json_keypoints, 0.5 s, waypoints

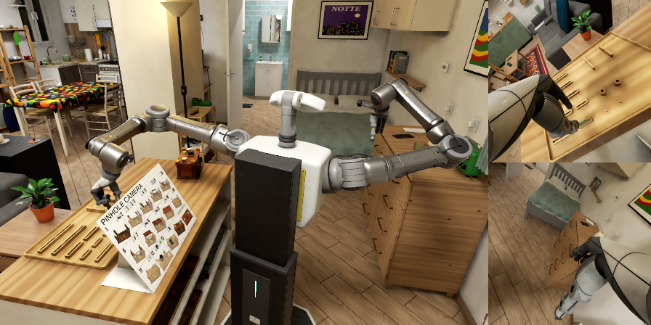R 545 -238 327, 0 0 -100, 100 0 0, 104, tips 9 -10 133, 25 112 135, 7 113 135, -11 113 131. L -304 569 150, 7 -20 -98, 30 -93 21, 15, tips 15 -28 134, 16 -73 135, 7 -47 80, -11 -44 71. Base. Camera -930 -368 808, 79 44 -42, 49 -87 0
{"right": {"points": [545.6, -237.7, 447.3, 483.5, -237.7, 327.4, 607.2, -237.6, 327.2], "thumb": [8.8, -10.0, 133.1], "index": [24.9, 112.2, 134.9], "middle": [6.5, 112.7, 135.3], "ring": [-11.4, 113.1, 131.3]}, "left": {"points": [-313.1, 593.2, 267.6, -299.1, 553.0, 154.0, -309.9, 585.8, 146.5], "thumb": [14.9, -28.3, 133.9], "index": [16.3, -72.7, 135.4], "middle": [7.0, -47.0, 80.0], "ring": [-10.5, -43.5, 71.4]}, "base": [0.0, 0.0, 0.000]}

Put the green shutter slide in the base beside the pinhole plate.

{"right": {"points": [546.3, -237.4, 446.9, 484.3, -237.4, 327.0, 608.0, -237.4, 326.9]}, "left": {"points": [-312.3, 592.3, 247.7, -298.7, 552.2, 134.0, -309.7, 585.6, 126.6], "thumb": [14.9, -28.1, 133.9], "index": [16.2, -73.5, 135.4], "middle": [7.0, -47.3, 79.8], "ring": [-10.6, -43.4, 70.8]}, "base": [0.1, 0.0, 0.000]}
